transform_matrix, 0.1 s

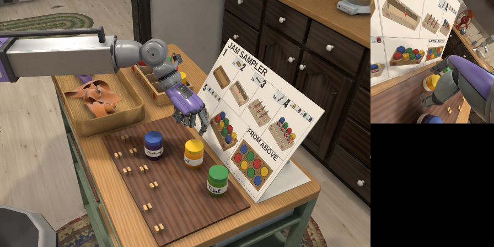R 596 -625 118, 0 1 -100, 21 -98 -1, 66, tips 15 7 122, 24 87 123, 7 88 123, -9 31 78, -19 32 70. Base. Camera 14 -1176 769, 55 55 -63, 71 -70 2
matrix: 0.978 0.208 -0.002 0.596 0.208 -0.978 0.010 -0.625 0.000 -0.010 -1.000 0.118; gripper: 0.066; thumb: 0.015 0.007 0.122; index: 0.024 0.087 0.123; middle: 0.007 0.088 0.123; ring: -0.009 0.031 0.078; little: -0.019 0.032 0.070
base: 0.000 0.000 0.000

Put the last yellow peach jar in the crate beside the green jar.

matrix: 0.978 0.207 -0.002 0.579 0.207 -0.978 0.004 -0.663 -0.001 -0.004 -1.000 0.111; index: 0.024 0.088 0.123; middle: 0.007 0.089 0.122; little: -0.018 0.032 0.070
